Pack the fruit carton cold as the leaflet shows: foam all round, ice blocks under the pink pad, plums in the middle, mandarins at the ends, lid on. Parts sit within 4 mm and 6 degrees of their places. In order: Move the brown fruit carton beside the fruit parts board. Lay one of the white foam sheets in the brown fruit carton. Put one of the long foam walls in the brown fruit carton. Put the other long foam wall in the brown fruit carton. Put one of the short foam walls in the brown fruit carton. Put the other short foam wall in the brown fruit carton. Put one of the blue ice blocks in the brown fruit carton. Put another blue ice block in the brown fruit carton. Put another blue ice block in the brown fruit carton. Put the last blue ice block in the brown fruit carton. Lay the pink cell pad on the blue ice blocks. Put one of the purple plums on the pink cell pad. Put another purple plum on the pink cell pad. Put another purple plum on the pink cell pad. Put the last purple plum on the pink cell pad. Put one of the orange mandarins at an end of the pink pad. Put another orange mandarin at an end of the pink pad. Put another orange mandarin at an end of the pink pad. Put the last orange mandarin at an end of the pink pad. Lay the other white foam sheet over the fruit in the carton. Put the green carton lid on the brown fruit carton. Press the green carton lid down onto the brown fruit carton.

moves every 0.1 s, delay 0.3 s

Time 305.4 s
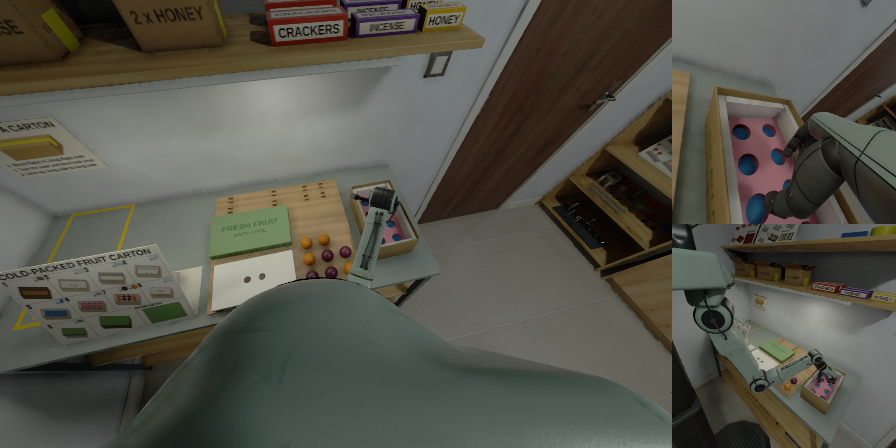C557 R547687384499600500554500584039t519515649i520596650m508552589r487549580e508660279 E488557

R500487500e500481498
R500493500
hold
hold
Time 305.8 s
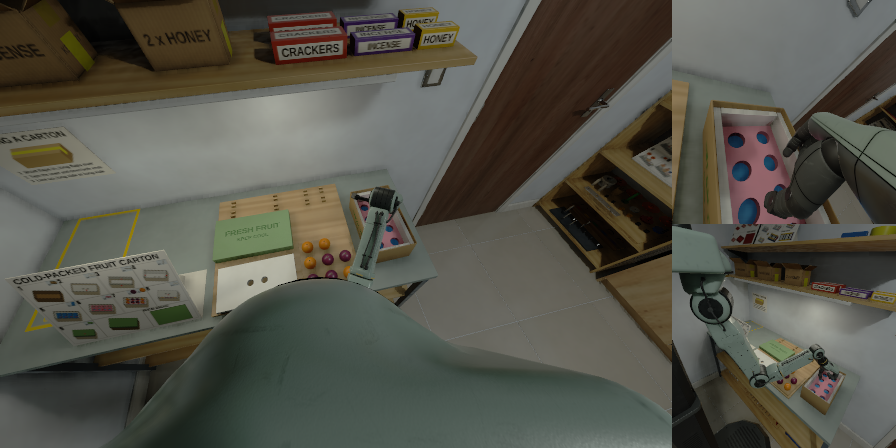C557 R548688384499600500554501584039t519515649i520596650m508552589r487549580e508660279 E488557

R496497497500499500500
R493494493
R488492489500498500500
R484489485501498500500
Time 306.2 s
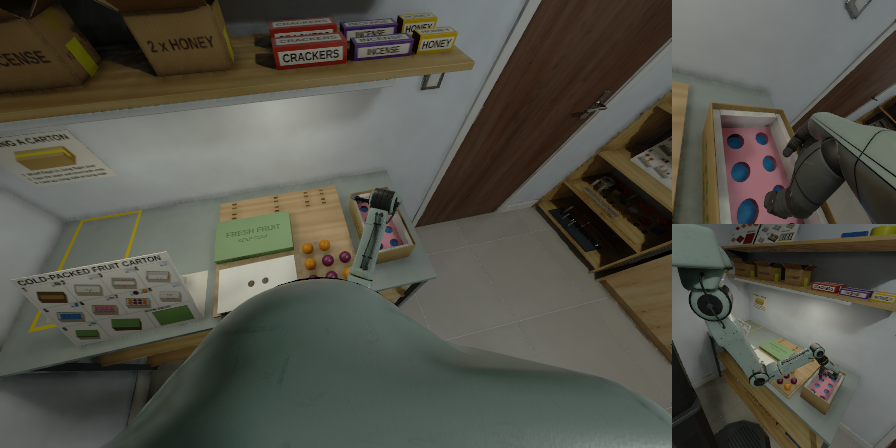C557 R547688383499600500554501584039t519515649i520596650m508552589r487549580e508659278 E488557

R479487480501497500500
R475487476500496499500
R471492472500495499500
R468498468501495500500
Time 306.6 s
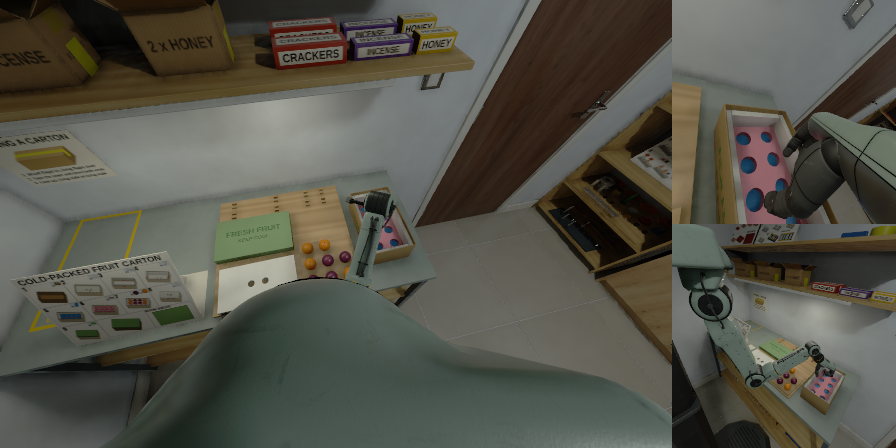C557 R541684378499600501551499586039t519515649i520596650m508552589r487549580e506661274 E488557

R465504466501495500500
R464507465500494500500
R464509466500494500500
R466511468501495500500
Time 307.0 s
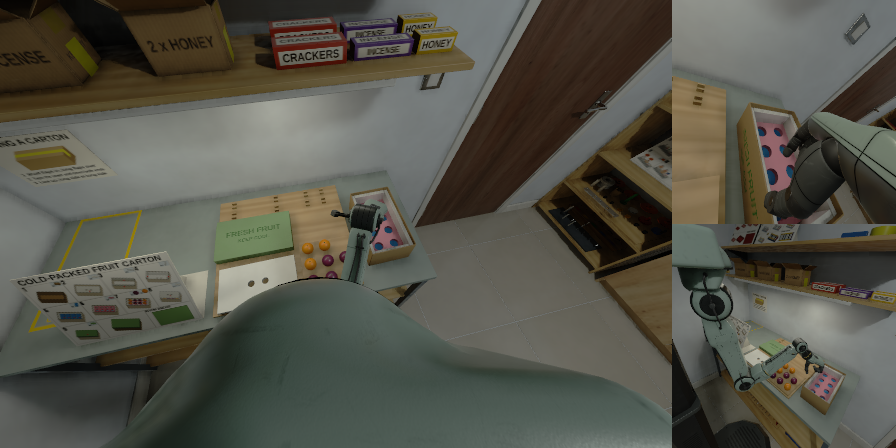C557 R528682365500600503545497589039t519515649i520596650m508552589r487549580e500664261 E488557

R473518474501496500500
R481526481500497501500
R490531490
R496531497
